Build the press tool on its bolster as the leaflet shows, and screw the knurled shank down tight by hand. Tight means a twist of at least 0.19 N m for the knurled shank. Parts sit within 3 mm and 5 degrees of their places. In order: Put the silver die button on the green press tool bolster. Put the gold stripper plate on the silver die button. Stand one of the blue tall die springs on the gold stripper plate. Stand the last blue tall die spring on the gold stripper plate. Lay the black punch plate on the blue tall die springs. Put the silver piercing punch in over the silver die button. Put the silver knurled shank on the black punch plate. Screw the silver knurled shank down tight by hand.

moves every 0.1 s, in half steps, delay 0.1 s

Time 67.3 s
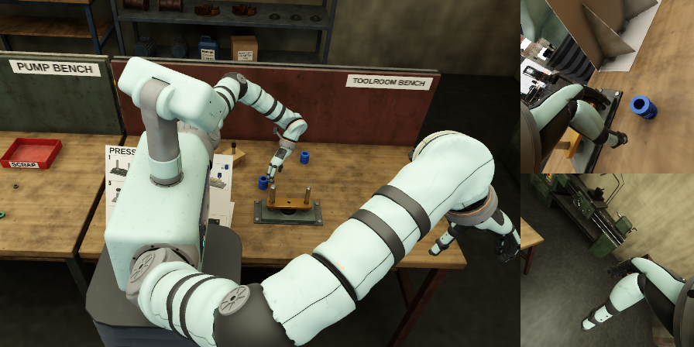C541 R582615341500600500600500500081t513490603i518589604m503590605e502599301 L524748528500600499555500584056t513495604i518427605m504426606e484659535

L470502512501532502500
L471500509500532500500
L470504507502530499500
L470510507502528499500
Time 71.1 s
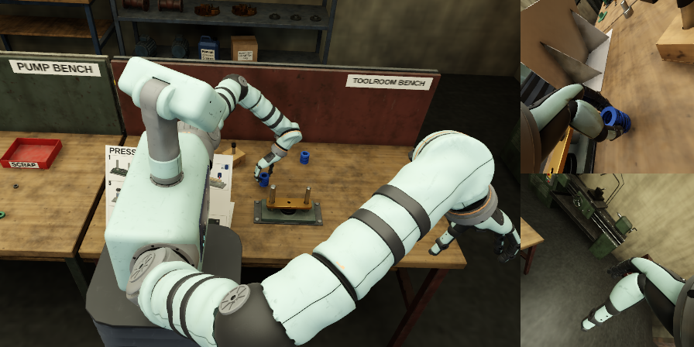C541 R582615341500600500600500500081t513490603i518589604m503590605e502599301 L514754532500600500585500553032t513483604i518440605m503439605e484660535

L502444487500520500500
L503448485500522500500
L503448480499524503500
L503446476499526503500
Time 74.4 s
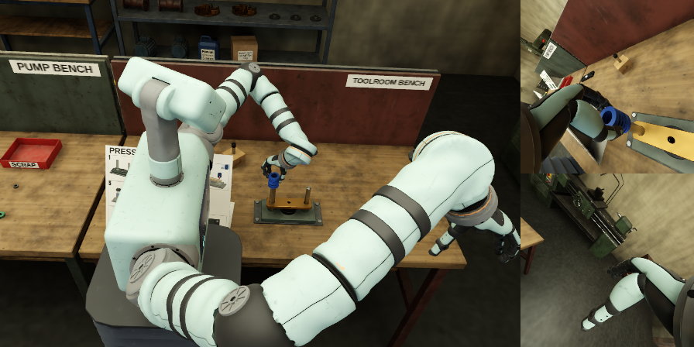C541 R582615341500600500600500500081t513490603i518589604m503590605e502599301 L521724499499600500576500435032t513483604i518440605m503439605e496648530

L496506497
L496506497
L499506498
L499504498
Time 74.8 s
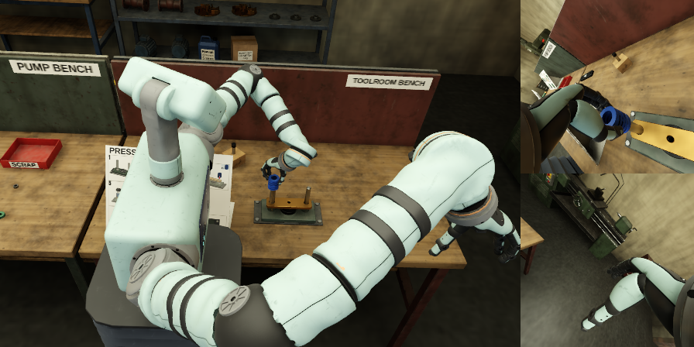C541 R582615341500600500600500500081t513490603i518589604m503590605e502599301 L521727499499600500576500435032t513483604i518440605m503439605e497650530

L497504499
L497504499
L497502499
L499502498
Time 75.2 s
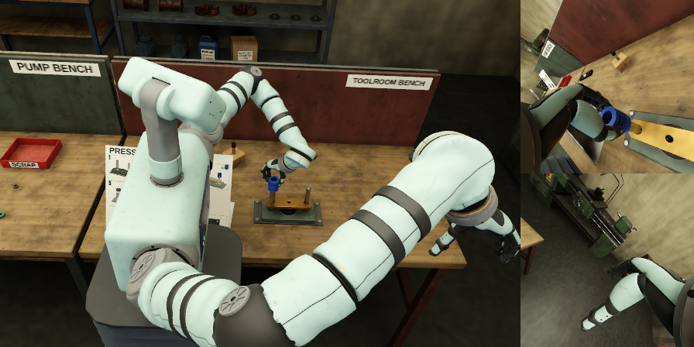C541 R582615341500600500600500500081t513490603i518589604m503590605e502599301 L521729499499600500576500435032t513483604i518440605m503439605e497651530

hold
hold
L497496499
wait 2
L497500499
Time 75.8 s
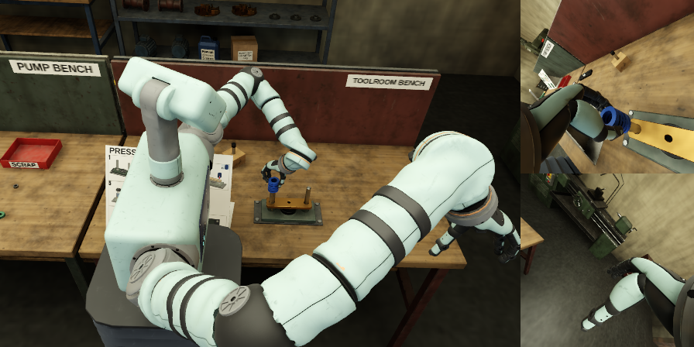C541 R582615341500600500600500500081t513490603i518589604m503590605e502599301 L521729499499600500576500435032t513483604i518440605m503439605e498651530

L499504498
L498508496
L496512497
L497516499
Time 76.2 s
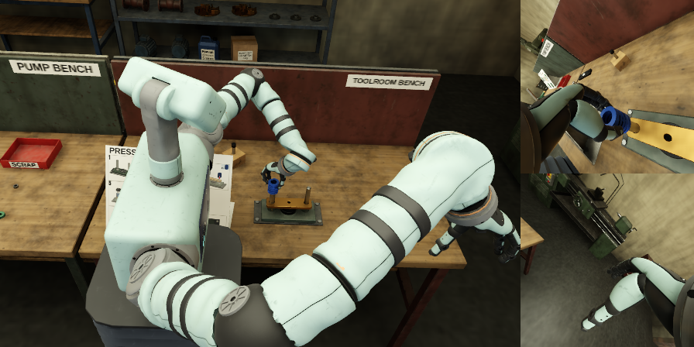C541 R582615341500600500600500500081t513490603i518589604m503590605e502599301 L521732498499600500576500435032t513483604i518440605m503439605e498652530

L499520498
L499522498
L497522499
L497522499
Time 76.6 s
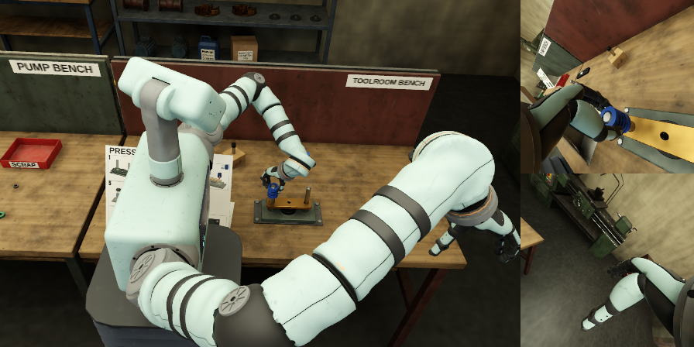C541 R582615341500600500600500500081t513490603i518589604m503590605e502599301 L521737498499600500576501435032t513483604i518440605m503439605e499656529

L497520499
L497518499
L497516499
L497510499
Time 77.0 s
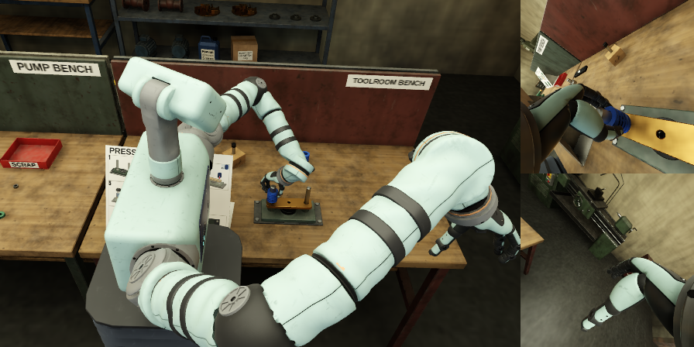C541 R582615341500600500600500500081t513490603i518589604m503590605e502599301 L521742499499600500576501435032t513483604i518440605m503439605e500659528

L497504499
L499500498
L499498498
hold
